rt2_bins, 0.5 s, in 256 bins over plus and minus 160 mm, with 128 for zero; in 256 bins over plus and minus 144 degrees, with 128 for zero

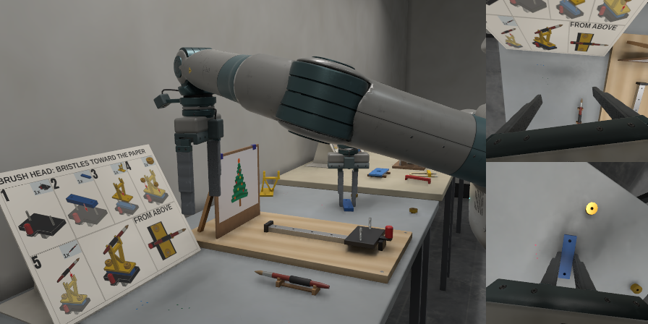R 436 -397 815, 0 0 -100, -99 -16 0, 29. L 673 263 988, 0 0 -100, 0 -100 0, 128. Base. Camera 335 1059 1214, 30 -94 -18, -95 -30 -3

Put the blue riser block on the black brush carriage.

0 128 134 152 128 128 127 255 128 128 128 128 128 128 0 128 128 128
